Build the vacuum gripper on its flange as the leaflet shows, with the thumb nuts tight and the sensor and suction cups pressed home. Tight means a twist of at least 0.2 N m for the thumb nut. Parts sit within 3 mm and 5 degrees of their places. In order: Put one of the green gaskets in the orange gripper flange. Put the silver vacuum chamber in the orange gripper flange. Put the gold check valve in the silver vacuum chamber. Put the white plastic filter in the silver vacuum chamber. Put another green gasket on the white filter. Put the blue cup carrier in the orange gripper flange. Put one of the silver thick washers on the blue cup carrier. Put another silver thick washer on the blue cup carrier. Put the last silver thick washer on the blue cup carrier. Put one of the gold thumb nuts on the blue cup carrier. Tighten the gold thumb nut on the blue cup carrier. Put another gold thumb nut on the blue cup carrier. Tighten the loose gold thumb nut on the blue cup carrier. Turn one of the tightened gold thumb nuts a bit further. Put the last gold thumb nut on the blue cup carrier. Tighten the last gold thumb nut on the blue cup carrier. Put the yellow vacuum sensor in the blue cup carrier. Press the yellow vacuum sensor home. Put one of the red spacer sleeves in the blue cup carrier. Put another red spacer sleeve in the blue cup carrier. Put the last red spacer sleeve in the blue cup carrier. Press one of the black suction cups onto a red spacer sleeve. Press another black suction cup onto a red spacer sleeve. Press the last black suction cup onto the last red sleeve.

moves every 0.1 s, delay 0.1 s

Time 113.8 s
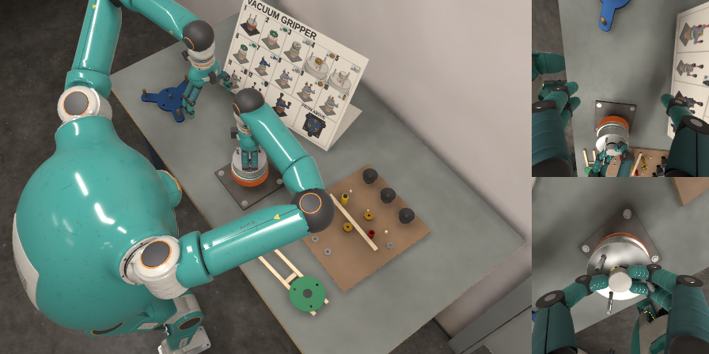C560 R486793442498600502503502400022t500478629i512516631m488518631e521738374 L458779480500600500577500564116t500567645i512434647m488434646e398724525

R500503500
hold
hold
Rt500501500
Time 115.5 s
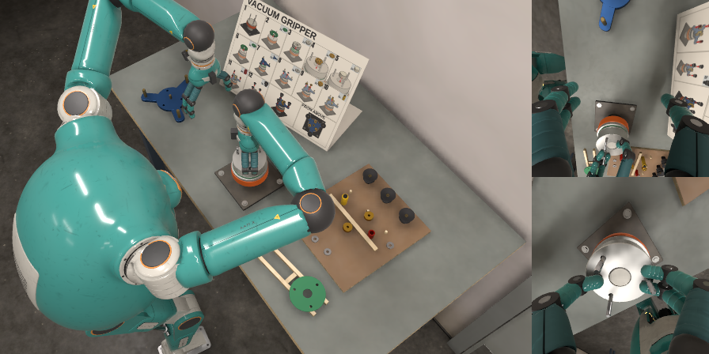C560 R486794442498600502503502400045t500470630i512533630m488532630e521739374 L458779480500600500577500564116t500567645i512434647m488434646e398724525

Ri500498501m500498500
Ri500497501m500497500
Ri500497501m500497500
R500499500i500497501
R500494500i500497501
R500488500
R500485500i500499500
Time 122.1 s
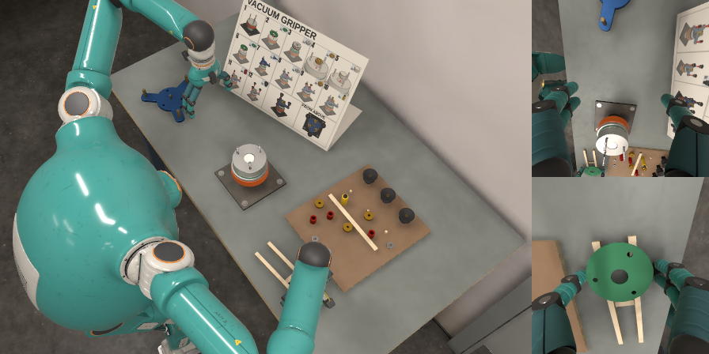C560 R523818356500600500420500440092t500445646i512554647m488556647e497736290 L458779480500600500577500564116t500567645i512434647m488434646e398725525

Ri500497500m500495500
Rt500501500m500495500
Rt500502500m500497500
Rt500500499m500499500
Rt500503500i500497500m500497500
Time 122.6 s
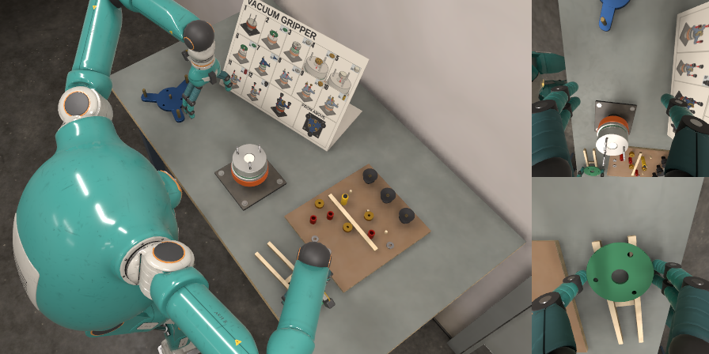C560 R523818356500600500420500440088t500446646i512551647m488551647e497736290 L458779480500600500577500564116t500567645i512434647m488434646e398725525

Rt500507500i500494500m500494500
Rt500509500i500493500m500493500
hold
Rt500509500i500492500m500492500
Rt500507500i500493500m500494500
Rt500505500i500495500m500495500
Rt500504500i500496500m500496500
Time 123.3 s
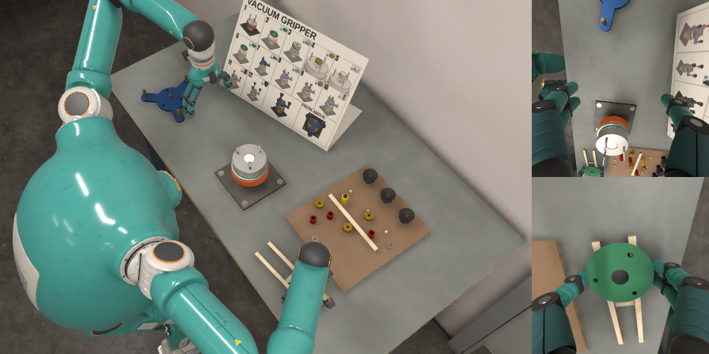C560 R523818356500600500420500440085t500447645i512549646m488550646e497736290 L458779480500600500577500564116t500567645i512434647m488434646e398725525

Rt500503500i500497500m500497500
R500498501t500503500i500498500m500498500
R500494501t500502500i500499500m500499500
R500491500
R500489499
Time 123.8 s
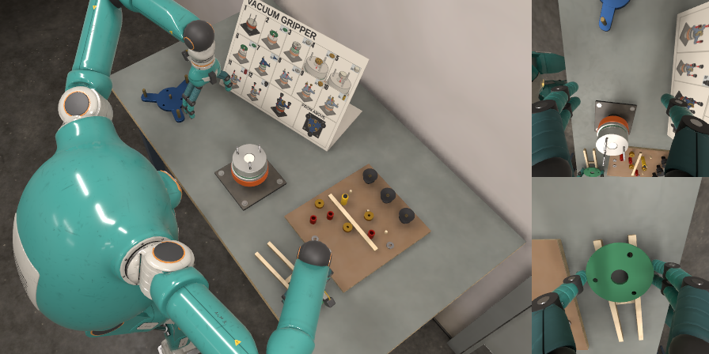C560 R523816356500600500420500440086t500446645i512549646m488550646e497736290 L458779480500600500577500564116t500567645i512434647m488434646e398725525

R500489500
R500490500
R500493500
R500496500
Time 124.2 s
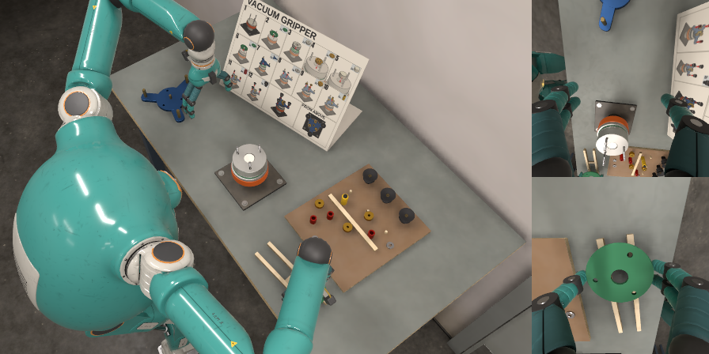C560 R523812356500600500420500440086t500446645i512549646m488550646e496734289 L458779480500600500577500564116t500567645i512434647m488434646e398725525

hold
hold
hold
R498493505
R496484511t500502500
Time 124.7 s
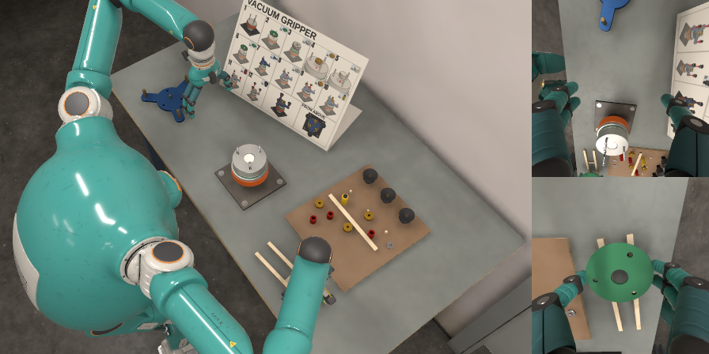C560 R522811356500600500420500440086t500446645i512549646m488550646e495734289 L458779480500600500577500564116t500567645i512434647m488434646e398725525

R493477516
R492473518
R492471519
R492471520
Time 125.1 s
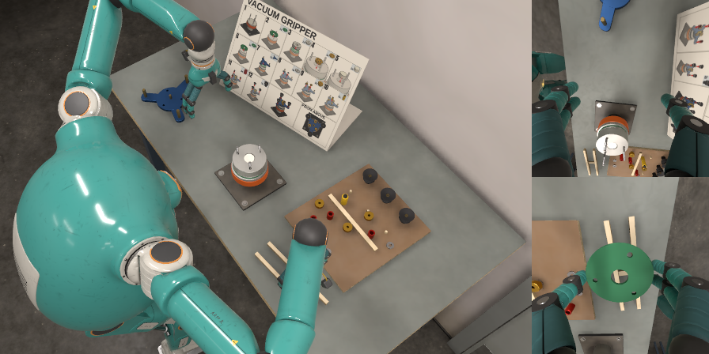C560 R519800363500600500420500440087t500446645i512549646m488550646e498734291 L458779480500600500577500564116t500567645i512434647m488434646e398725525

R492473522e514496516
R491475523
R489479526500501500500
R488484529
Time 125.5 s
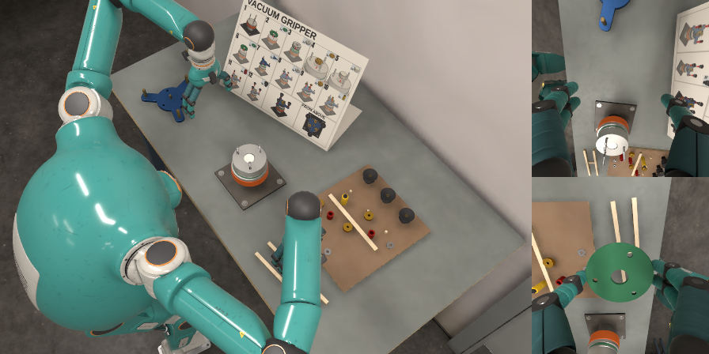C560 R516789373501600500420500440087t500446645i512549646m488550646e504733297 L458779480500600500577500564116t500567645i512434647m488434646e399725525

R487488532500502501500
R486491533501503501500
R486493533501503500500
R487494532e515495534
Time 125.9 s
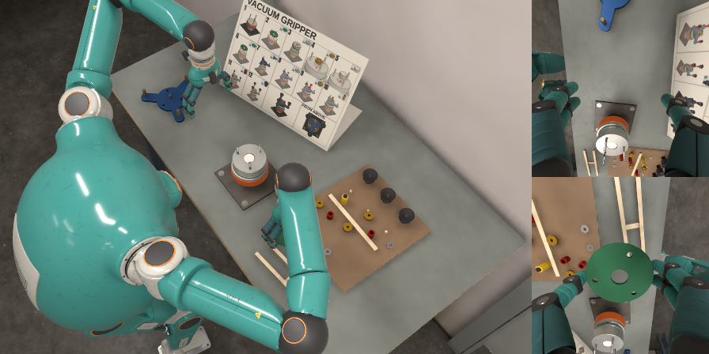C560 R510784386500600500418500443087t500446645i512549646m488550646e513733310 L458779480500600500577500564116t500567645i512434647m488434646e399725525

R487493532500502500500
R486493533501502500500
R485493533501502500500
R486494533501502500500
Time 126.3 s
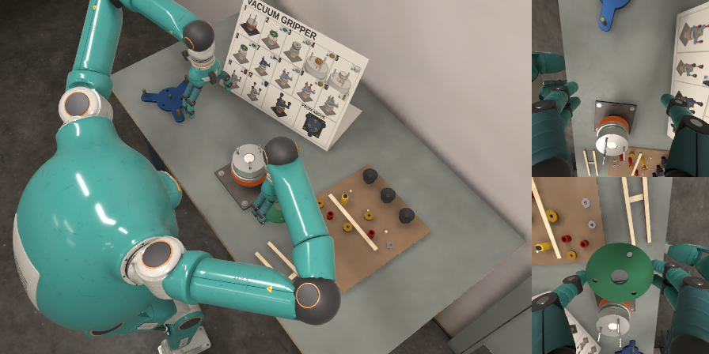C560 R504781401500600501416501445087t500446645i512549646m488550646e519731325 L458779480500600500577500564116t500567645i512434647m488434646e399725525

R486495534501503501500
R486495534
R485496533500502500500e501492538
R485497533500502500500
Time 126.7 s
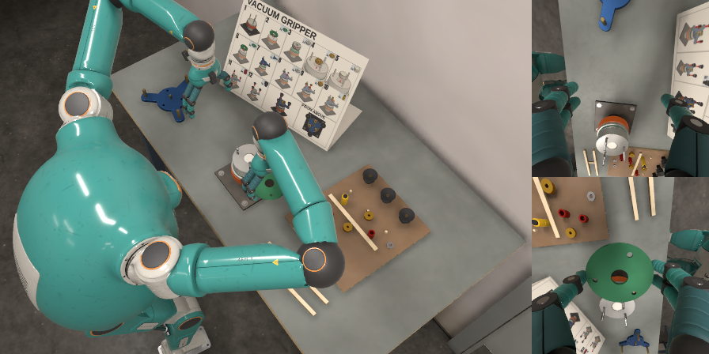C560 R498779415499600501414500448087t500446645i512549646m488550646e522730342 L458779480500600500577500564116t500567645i512434647m488434646e399725525

R484498534501502500500
R485501533
R485502532
R485504531
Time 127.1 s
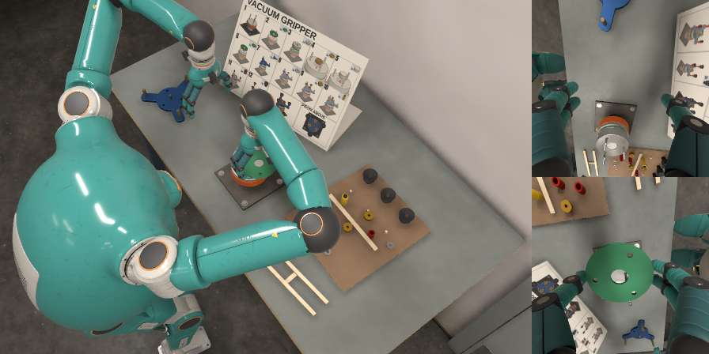C560 R492778430500600501413500450087t500446645i512549646m488550646e521727358 L458779480500600500577500564116t500567645i512434647m488434646e399725525

R486505529
R488507525
R492510516
R497512507
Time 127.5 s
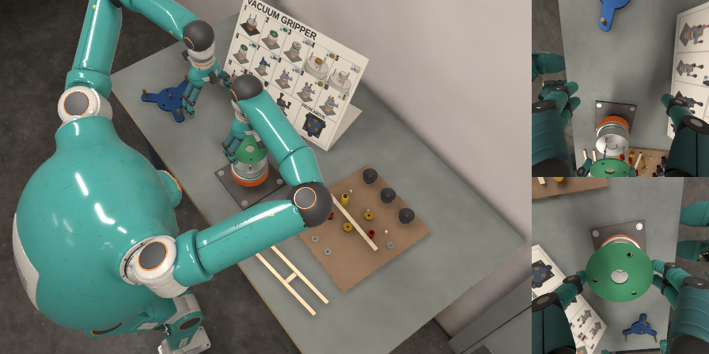C560 R486781440500600501413500450086t500446645i512549646m488550646e519728372 L458779480500600500577500564116t500567645i512434647m488434646e398725525

R500508501
hold
hold
hold
R499501499500500499500
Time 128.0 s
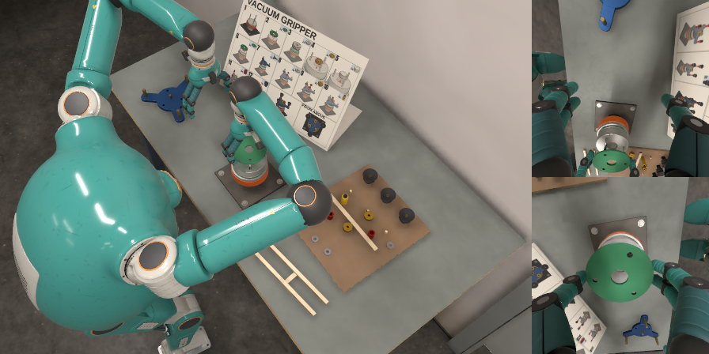C560 R486784442500600501413500450086t500446645i512549646m488550646e519730374 L458779480500600500577500564116t500567645i512434647m488434646e398725525

R499502498
R499501499499500499500
hold
R500500500
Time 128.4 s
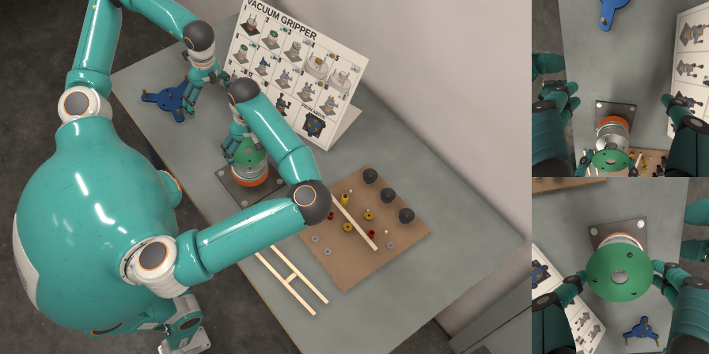C560 R485784442501600501413501450086t500446645i512549646m488550646e518730374 L458779480500600500577500564116t500567645i512434647m488434646e398725525

hold
hold
R500502500
R500504500
R500505500
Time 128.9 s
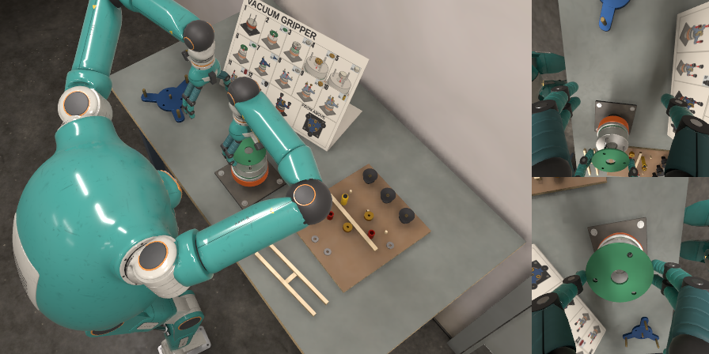C560 R485785442501600501413501450086t500446645i512549646m488550646e518730374 L458779480500600500577500564116t500567645i512434647m488434646e398725525

R500504500
R500504500
R500504500
R500503500
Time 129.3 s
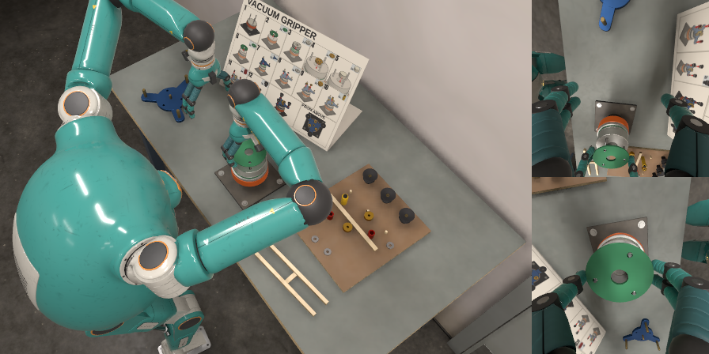C560 R486787442501600501413501450086t500446645i512549646m488550646e519731374 L458779480500600500577500564116t500567645i512434647m488434646e398725525

hold
hold
hold
R500503500
R500506500
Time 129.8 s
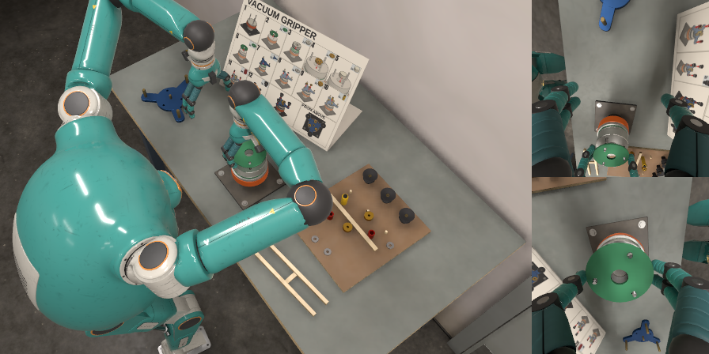C560 R486787442501600500413501450086t500446645i512549646m488550646e519731375 L458779480500600500577500564116t500567645i512434647m488434646e398725525

R500508500
R500507500
hold
hold
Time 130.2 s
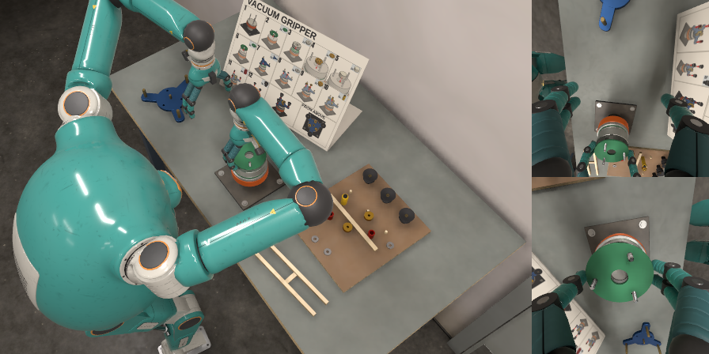C560 R486790442501600500413501450086t500446645i512549646m488550646e519733375 L458779480500600500577500564116t500567645i512434647m488434646e398725525

R500500500
hold
Rt500501500i500499500m500499500
hold
Rt500499500i500501500m500501500
Rt500498500i500503500m500502500
Rt500496500i500504500m500504500
Rt500495500i500505500m500505500
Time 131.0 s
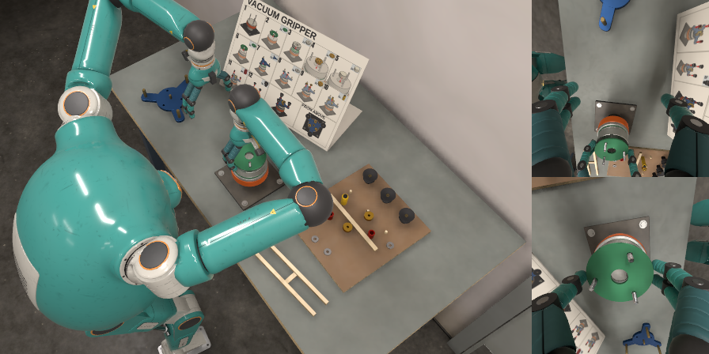C560 R486791442501600500413501450089t500444645i512551646m488551646e519733375 L458779480500600500577500564116t500567645i512434647m488434646e398725525

Rt500490500i500512500m500512500
Rt500492500i500512500m500511500
hold
Rt500499500i500503500
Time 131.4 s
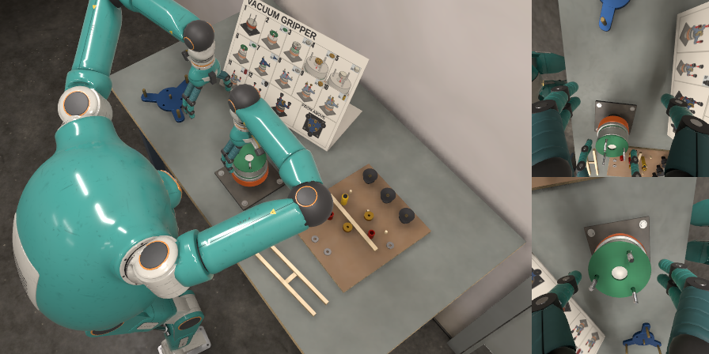C560 R486791442501600500413501450110t500435645i512562647m488562646e519733375 L458779480500600500577500564116t500567645i512434647m488434646e398725525

hold
hold
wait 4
R500498500
R500487500
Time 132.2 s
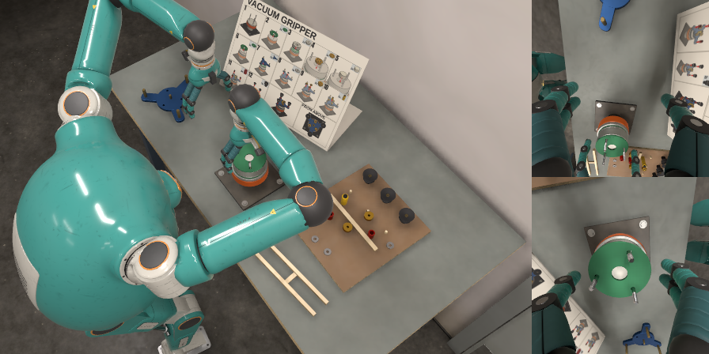C560 R486791442501600500413501450112t500435645i512564647m488564646e519733375 L458779480500600500577500564116t500567645i512434647m488434646e398725525

R501475499
R507467491
R513468481e501483476
R521479470 Le500502500
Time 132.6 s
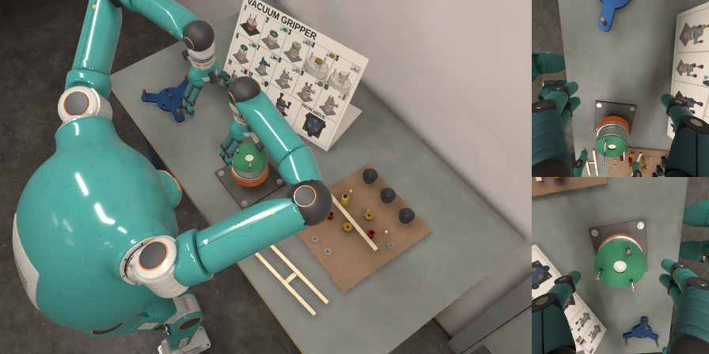C560 R487782440501600501413501450112t500435645i512564647m488564646e519729372 L458779480500600500577500564116t500567645i512434647m488434646e398725525

R527493463e509498456
R530506458499500501500
R530496459
R529505458499499501500
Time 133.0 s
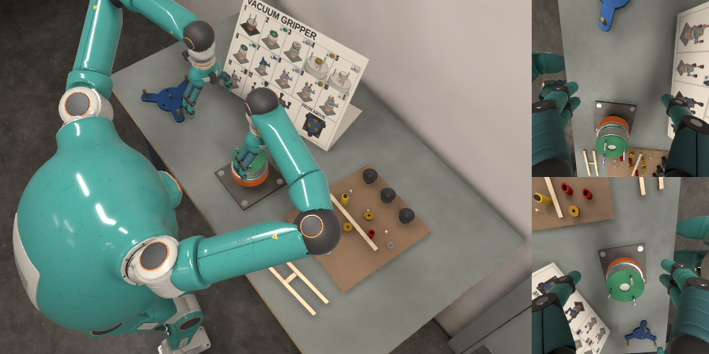C560 R497776425501600502413502450112t500435645i512564647m488564646e521727354 L458779480500600500577499564116t500567645i512434647m488434646e398725525

R529503459
R527502463
R524502467
R519502474
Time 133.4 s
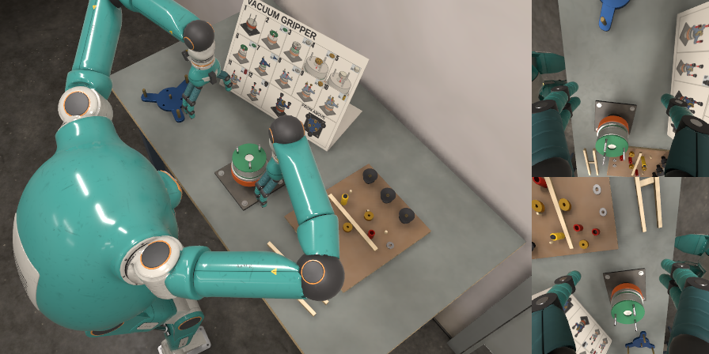C560 R509777408500600501414501449112t500435645i512564647m488564646e521730334 L458779480500600500577500564116t500567645i512434647m488434646e398725525

R514501482
R507500491499500500500
hold
R500500500
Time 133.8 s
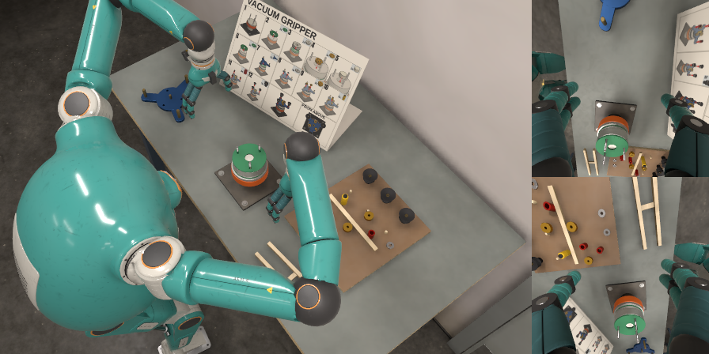C560 R515778399500600501414500449112t500435645i512564647m488564646e519731325 L458779480500600500577500564116t500567645i512434647m488434646e398725525

hold
L498500501500501500500t500496500i500503499m500505500
L491502505500504500500t500495500
L481505511500508500500i500504500
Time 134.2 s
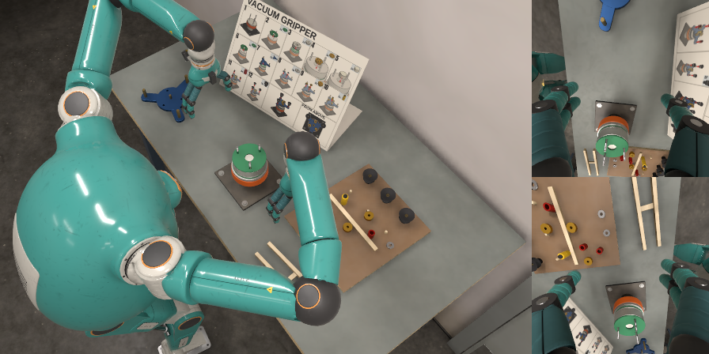C560 R515778399500600500414500449112t500435645i512564647m488564646e519731325 L458779480500600500577500564114t500566645i512435647m488435646e398725525

L472508517500512500500t500497501m500503501
L466509521500515500500t500491502i500507502m500507502
L464510522500516500500t500501500i500502500m500502500
L464510523500516500500t500496501i500506501m500505501
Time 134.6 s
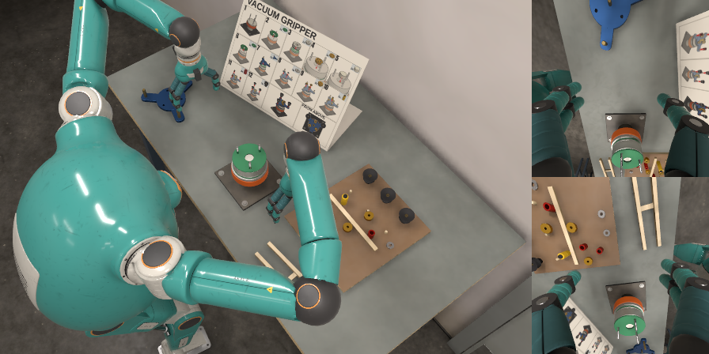C560 R515778399500600500414500449112t500435645i512564647m488564646e519731325 L447782487500600500586500550103t500560646i512439647m488441647e384728527

L464510523500515500500t500504499i500498499m500496499
L465510522500515501500i500497499
L468512520500515501500
L471515520500515500500
